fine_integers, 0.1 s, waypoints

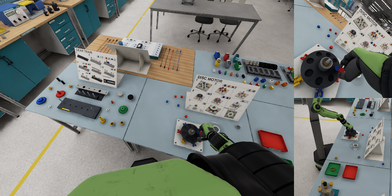R 275 -415 91, -2 -3 -100, 90 -43 0, 12, tips 15 32 124, 24 59 125, 5 59 125, -10 43 56. Base. Head -10 56. Camera 119 -13 856, 55 -10 -83, -18 -98 0
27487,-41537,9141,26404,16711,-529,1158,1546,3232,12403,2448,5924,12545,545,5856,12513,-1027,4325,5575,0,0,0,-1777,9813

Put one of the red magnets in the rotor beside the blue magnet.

26205,-39896,8598,26326,17250,-245,0,1707,4481,12003,2296,5217,12321,588,5406,12291,-1026,4333,5577,-6,-1,8,-1777,9813
